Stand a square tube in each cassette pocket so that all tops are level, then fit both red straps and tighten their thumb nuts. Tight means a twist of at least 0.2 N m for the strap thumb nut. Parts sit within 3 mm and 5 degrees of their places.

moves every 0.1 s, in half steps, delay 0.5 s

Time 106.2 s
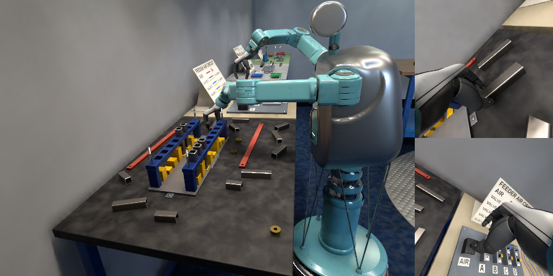C523 R541571619500600500420500560028t515517624i515576625m507544574e624529642 L496622562500600500595500468012t515472625i515435626m506456574e533560483

Lm500500497
hold
Lm500500497
hold
Lt503468486m500500497
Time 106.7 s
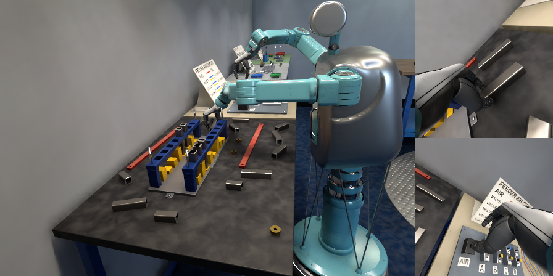C523 R541571619500600500420500560028t515517624i515576625m507544574e624529642 L496622562500600500595500468009t515470624i515437625m507456570e533560483

hold
Lm500499498
L501484502496500501500
L502458506490500503500
L505428515483500505500
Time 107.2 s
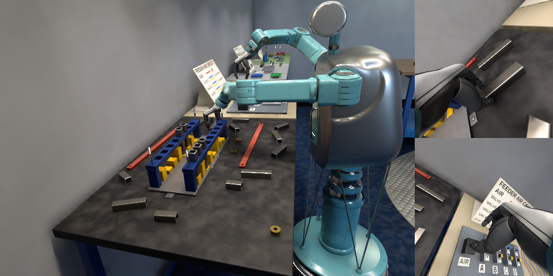C523 R541571619500600500420500560028t515517624i515576625m507544574e624529642 L496622562500600500595500468009t515470624i515437625m507456566e533560483

L509404531474500510500e529462562
L514396540470502511500e541474582
L517404541471500509500e553472586
L510404526481500508500
